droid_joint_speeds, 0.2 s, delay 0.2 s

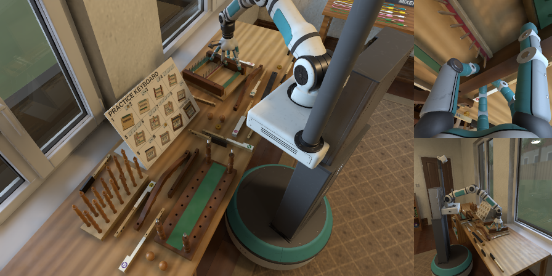R joints 22 63 71 -3 50 62, 650 -233 57, -9 -3 -100, 15 -99 2, 29, tips 0 -25 145, 96 -31 142, 13 17 146, -13 17 146, -89 -29 145. Torso joints 672. Base. Camera -210 812 1017, 44 -45 -77, -71 -70 0

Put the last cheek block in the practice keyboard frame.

[0.00, 0.00, 0.00, 0.00, 0.00, 0.00, 0.76, 0.000, 0.000, 0.000, 0.026, -0.010, -0.016, 0.001, 0.010, 0.000, -0.001, 0.006, -0.001, -0.035, -0.010, -0.020, 0.000, 0.000, 0.000, 0.00]
